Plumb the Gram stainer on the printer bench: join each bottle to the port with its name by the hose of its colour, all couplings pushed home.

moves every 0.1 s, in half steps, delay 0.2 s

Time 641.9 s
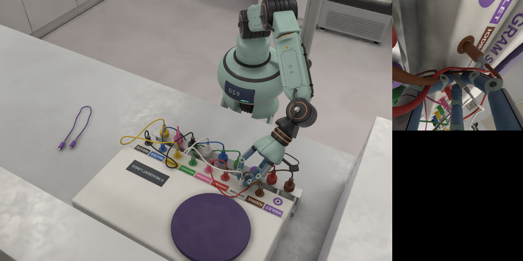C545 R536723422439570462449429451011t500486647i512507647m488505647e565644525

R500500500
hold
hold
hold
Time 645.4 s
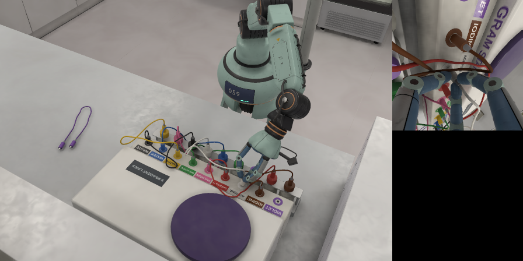C545 R535719421450577461439436453009t500480647i510502644m492502644e562641527

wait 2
R499504499
R497506500
R497508500
R500510500
R500512500
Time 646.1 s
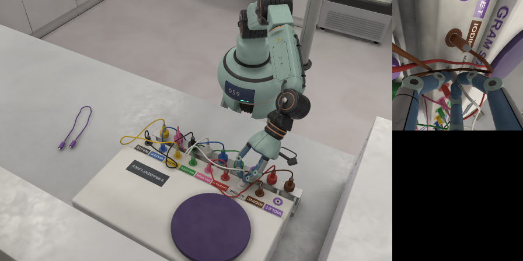C545 R535719421450577461439436453009t500480647i510503644m492502644e562641527

R500512500
R499514499
R499516499
R499518499
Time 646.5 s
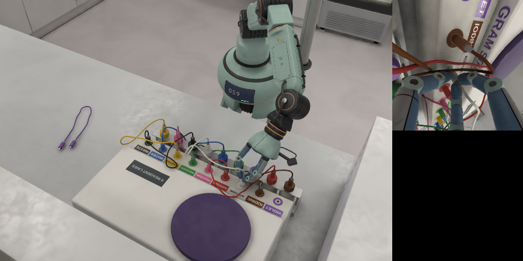C545 R535720421450577461439436453010t500480647i509504644m492503643e562641527

R500518500
R500516500
R500516500
R500516500i491495496
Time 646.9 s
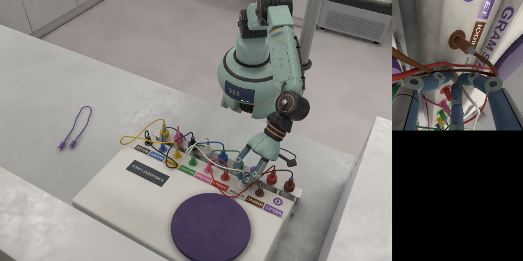C545 R535721421449577461439436453010t500480647i509505644m492503643e562641527

R499516499
R499516499i491494495m510494494
hold
hold
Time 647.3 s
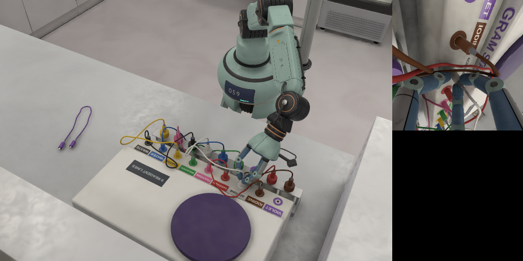C545 R535721422449577460439436453011t500480647i510507645m492505644e562641527

R499508499
R499502499
R499498499
R500494500
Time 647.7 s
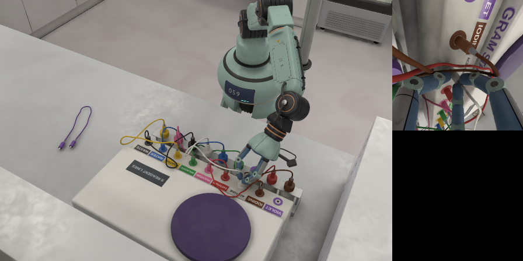C545 R535721421449577461439436453011t500480647i510506645m492504643e562641527

R500492500
R501492501m510497495
R501492501i491498496m510499495
hold
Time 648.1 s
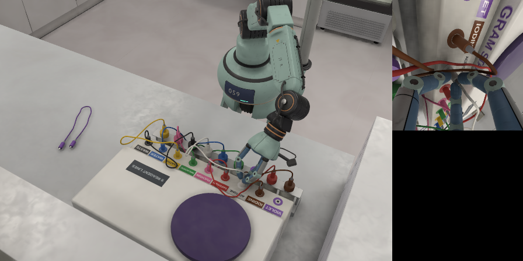C545 R535720421450577461439436453009t500480647i510503644m492501643e561641527

Ri491498496
hold
hold
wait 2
R503494503
